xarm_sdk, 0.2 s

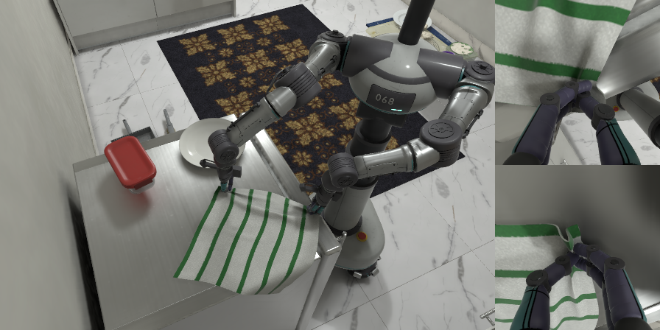R 409 -343 16, 0 1 -100, -99 -12 0, 0, tips 0 -4 96, 8 2 97, -8 1 97. L 392 -109 12, 14 -26 -96, -97 -25 -7, 0, tips 0 -8 92, 8 7 94, -8 3 94. Camera 934 -80 860, -58 -22 -79, -36 93 0
right.set_servo_cartesian([409.0, -343.0, 15.8, -179.9, 0.3, -83.0])
right.set_gripper_position(0)
right.move_thumb(0.0, -4.1, 96.0)
right.move_index(7.6, 2.0, 96.7)
right.move_middle(-7.6, 1.2, 96.7)
left.set_servo_cartesian([392.3, -108.8, 11.6, -175.6, -16.5, -77.0])
left.set_gripper_position(0)
left.move_thumb(0.0, -8.2, 92.1)
left.move_index(7.6, 6.8, 94.2)
left.move_middle(-7.6, 3.2, 94.4)

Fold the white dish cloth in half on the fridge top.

right.set_servo_cartesian([410.4, -350.0, 13.5, -179.9, 0.3, -81.1])
right.move_thumb(0.0, 10.7, 87.5)
right.move_index(7.6, -9.0, 90.7)
right.move_middle(-7.6, -9.8, 90.9)
left.set_servo_cartesian([386.1, -115.6, 10.3, -176.1, -15.1, -74.7])
left.move_thumb(0.0, -15.1, 87.5)
left.move_index(7.6, 12.7, 90.8)
left.move_middle(-7.6, 9.2, 90.5)
